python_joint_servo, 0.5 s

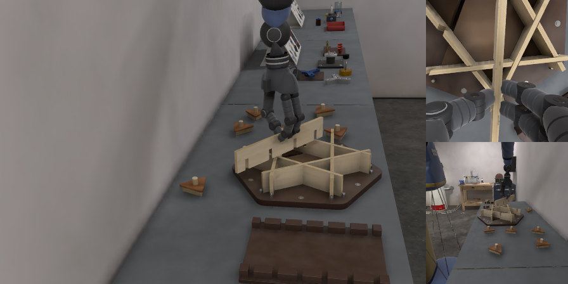R joints 98 23 -113 103 -66 6 40, 717 -20 163, -4 6 -100, -64 77 7, 3, tips 0 -13 176, 15 12 178, -15 12 178. Torso joints 835. Camera 831 1173 669, 6 -91 -40, -100 -3 -7
arm.servo_j([1.713, 0.398, -1.969, 1.801, -1.155, 0.096, 0.697])
arm.gripper.move(0.003)
arm.move_thumb(0.000, -0.013, 0.176)
arm.move_index(0.015, 0.012, 0.178)
arm.move_middle(-0.015, 0.012, 0.178)
torso.move(0.835)

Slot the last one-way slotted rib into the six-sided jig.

arm.servo_j([1.729, 0.640, -1.985, 1.974, -1.171, 0.033, 0.912])
arm.gripper.move(0.000)
arm.move_thumb(0.000, 0.010, 0.164)
arm.move_index(0.015, -0.006, 0.170)
arm.move_middle(-0.015, -0.005, 0.170)
torso.move(0.831)
